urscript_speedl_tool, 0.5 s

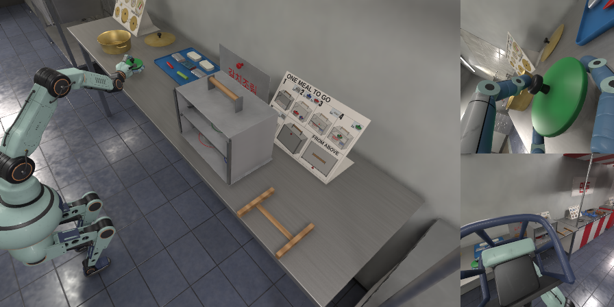R -568 859 1525, 15 -1 99, -1 100 1, 85, tips 0 -18 146, 61 35 147, -54 33 149. Base. Camera 938, 1 73 68, 100 -1 0

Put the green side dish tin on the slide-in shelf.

speedl(in_tool([0.017, -0.018, -0.057, 0.00, 0.06, 0.00]), a=5)
rq_move(130)
set_thumb([0.000, 0.000, 0.000])
set_index([0.000, 0.000, 0.000])
set_middle([0.000, 0.000, 0.000])
set_base([0.000, 0.000, 0.000])
